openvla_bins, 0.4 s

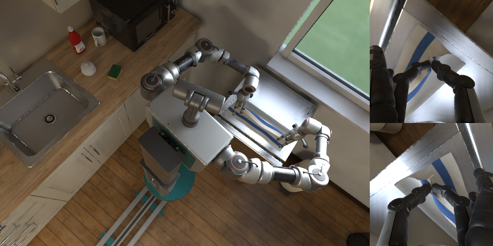R 656 101 1505, -10 36 93, -92 32 -23, 0, tips 0 -9 145, 23 77 145, 0 7 147, -23 77 145. L 348 -133 1565, -10 36 93, 14 -92 37, 0, tips 0 9 145, 23 -87 142, 0 -7 146, -23 -78 145. Base. Camera 1454, 10 -36 -93

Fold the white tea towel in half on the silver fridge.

126 131 129 128 128 128 0 128 128 128 128 128 128 128 128 128 128 128 128 126 131 129 128 128 128 0 128 128 128 128 128 128 128 128 128 128 128 128 128 128 128
